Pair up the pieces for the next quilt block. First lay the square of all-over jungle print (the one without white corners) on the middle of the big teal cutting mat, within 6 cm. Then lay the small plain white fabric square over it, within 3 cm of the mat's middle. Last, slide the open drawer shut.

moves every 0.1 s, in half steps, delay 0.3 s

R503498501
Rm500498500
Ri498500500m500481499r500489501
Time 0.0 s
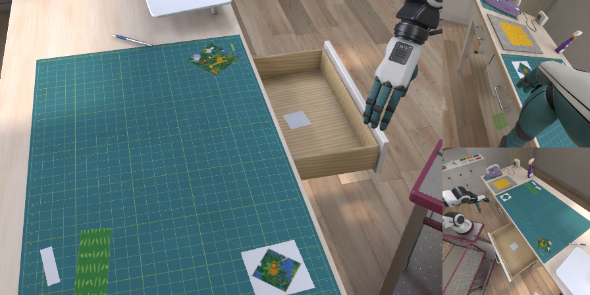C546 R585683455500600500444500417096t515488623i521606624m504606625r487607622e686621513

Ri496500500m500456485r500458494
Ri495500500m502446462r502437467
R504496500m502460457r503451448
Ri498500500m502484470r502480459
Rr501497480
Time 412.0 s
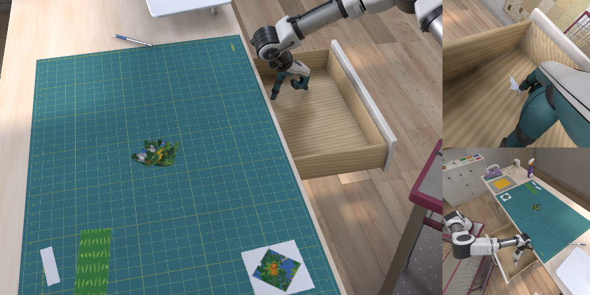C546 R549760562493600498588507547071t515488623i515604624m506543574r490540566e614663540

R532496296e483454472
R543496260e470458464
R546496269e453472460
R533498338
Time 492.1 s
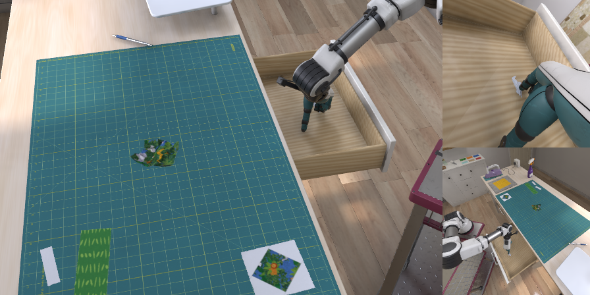C546 R562760535496600496552506585071t515488623i515604624m506543574r490540566e630662545

R503496501i501500500
R503494501
R503490501i501499500
R503488501t500505501i500489502
R503486501500506500500t500511501i499481502
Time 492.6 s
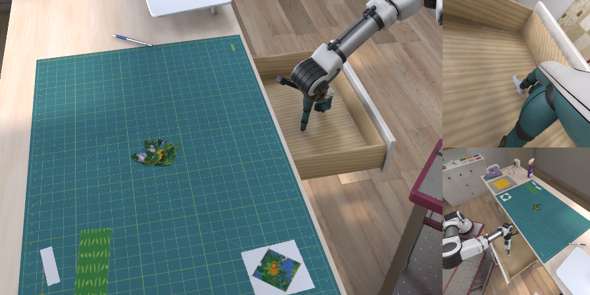C546 R562760535496600496554506584072t515488623i515607623m506543574r490540566e630662545

R503488501500512500500t500513501i499483502
R506488504500518500500t500512500i500486500
R510488509502520499500t500512500i500488500
R512488515502522499500t500512500i500489500
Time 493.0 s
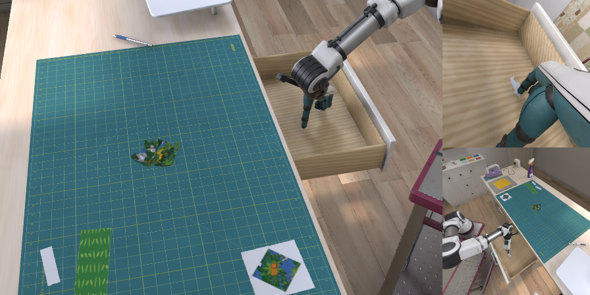C546 R563758535496600496557506582056t515496624i515592625m506543574r490540566e630661545

R513490517501524497500t500512500i500488500e495488493
R515492516501524497500t500511500i500488500e489476487
R515492516502524499500t500509500i500494500e491480488
R515492516502524499500t500509500i500495500
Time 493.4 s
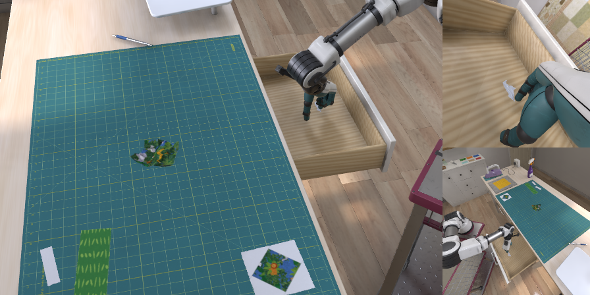C546 R564756538496600497569505573034t515511624i515577625m506543574r490540566e630661544

R512494515501526497500t500501499i500496499
R510494515501526497500t501509498i502486497m500500498r500501498
R509494514501526497500t500502499i500497499m500501500r499500500
R509494514501526497500t501512498i501491498m500500499r500500499
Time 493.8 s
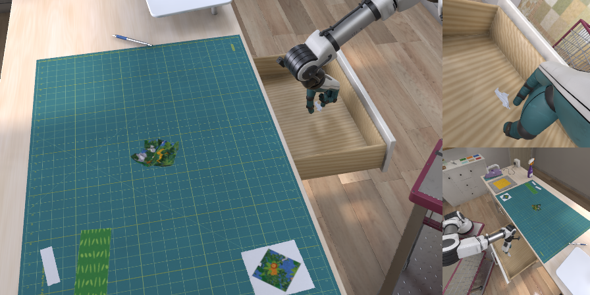C546 R567755541496600499581503559017t515523625i515568626m506543574r490540566e629657542

R509496514501524497500t500500501i499507501m500500502r500500501
R509498512500520500500t500503500i500498500m501500500
R508498510500516500500t499496502i499507502m500500501r500500501
R507496508502512499500
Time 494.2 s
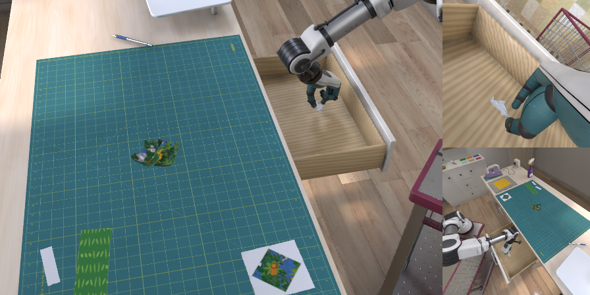C546 R568755544499600501591501542005t516531623i516558624m506543573r490540565e628658543

R507496506500508500500
R505496502500504500500
R503498501
hold
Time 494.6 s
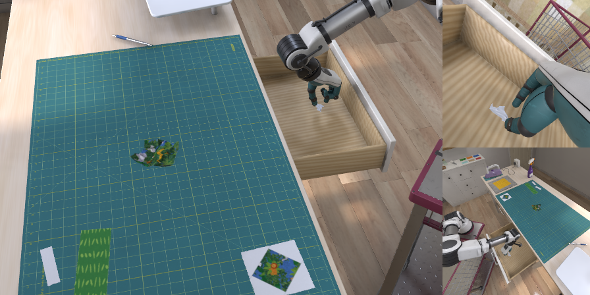C546 R570755546499600501595500532012t515527625i515565626m506543574r490540566e628659543

hold
R503498501500504500500t500503500i500498500
R504498505500508500500t501510498i501492498m500500499r500500499
R505500507500514500500t500505500i500496500m500500501r500500501
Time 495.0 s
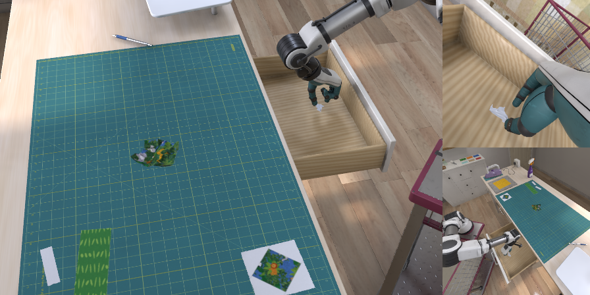C546 R570755546499600501595500531012t515527625i515565626m506543574r490540566e628659543

R504500509500518500500t501510497i501491497m500500499r500500499
R504504509500522500500t499498500i499502500m500500501r500500501
R506506511498524501500i499502501
R506508511498524501500i499504502
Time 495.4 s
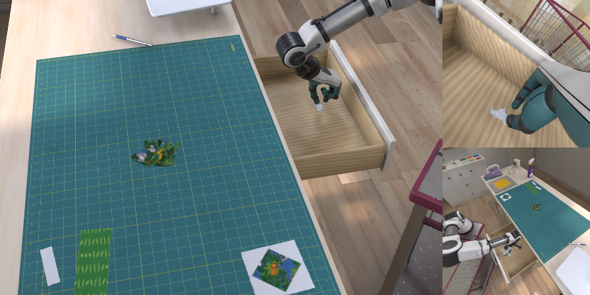C546 R570755547500600501597500523003t515534624i516560625m506543574r490540566e628660544

R505508509500520500500
R504508505501514502500
R503506503501508502500
R503504503500506500500
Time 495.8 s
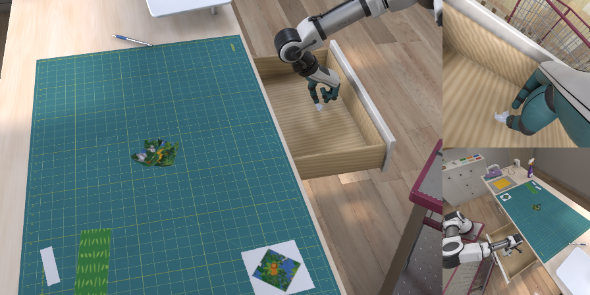C546 R571757549500600501600500507005t515532624i515561626m506543575r490540566e628663545

R501504502
hold
hold
hold
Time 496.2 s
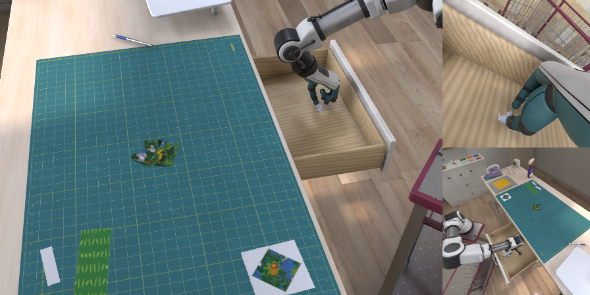C546 R571759550500600501600500500005t515532624i515561626m506543575r490540566e628665545

R503500501
R504502499
R504504499
R503504501
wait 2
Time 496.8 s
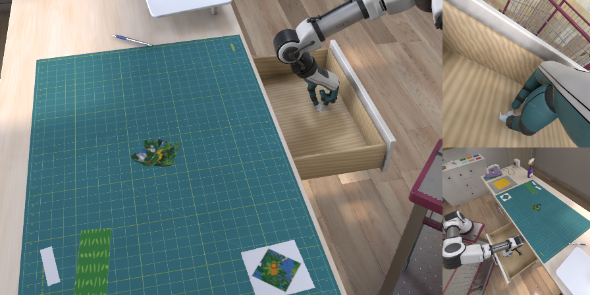C546 R571760550500600501600500500005t515532624i515561626m506543575r490540566e628665546

Rt500504501i500496500
hold
Rt500502500i500498500
R500502500t501507498i502490498m500500499r500500499
Rt500502499i500497499
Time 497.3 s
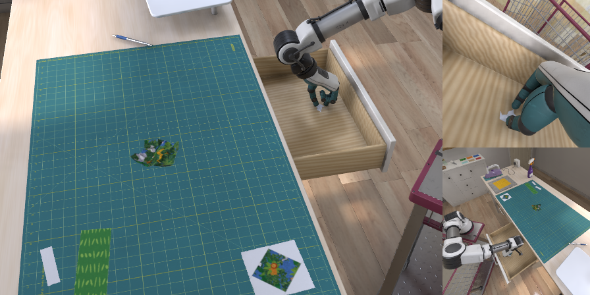C546 R571760550500600501600500500004t515533624i515561626m506543575r490540566e628666546

Ri500497499
Rt500498501
hold
Ri500501500
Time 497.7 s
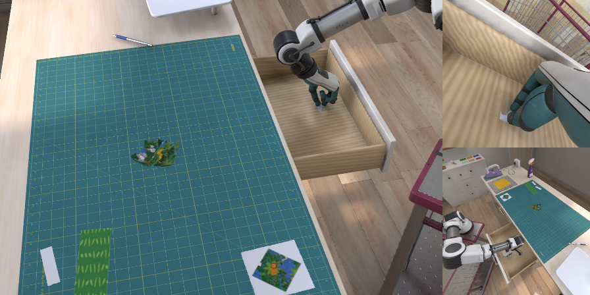C546 R571760550500600501600500500000t515539624i516555625m506543574r490540566e628666546

Rt500504500i500497500
hold
Rt500504500
Rt500504501i501495500
Rt500505500
Rt500505500i501494499
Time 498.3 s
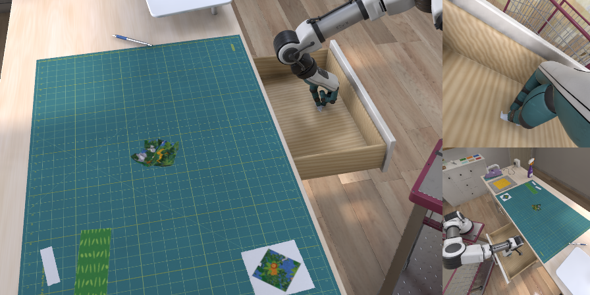C546 R571760550500600501600500500000t515541624i516555626m506543574r490540566e628666546

Rt500505499
Rt501518493i503480492m500500499r500500499
Rt504534484i507466482m500500497r500500497
Rt506545474i509458472
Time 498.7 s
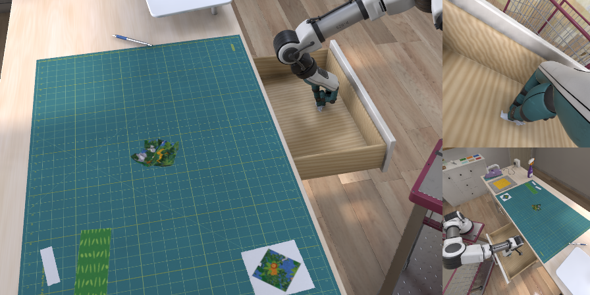C546 R571760550499600501600501500000t515543626i517554626m506543574r490540566e628666546

Rt507546474i508459471m500500497r500500497
Rt509546474m500500497r500500497
Rt513539477i507470477m500500497
Rt513535479i506476481m500500497r500500497
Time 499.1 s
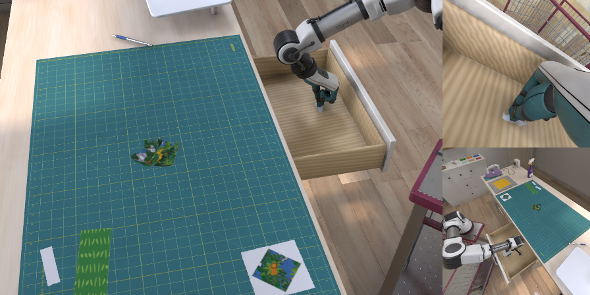C546 R571760550499600501600501500000t510544625i517548625m506544571r490540563e628666546

Ri506477482m500500497
Rt507490503i497515506m500499498r500501498
Rt507488503i498516507m500497500r500501502
Rt507489502m500496502r500500504
Rt508505496i502497499m500499498r500501499
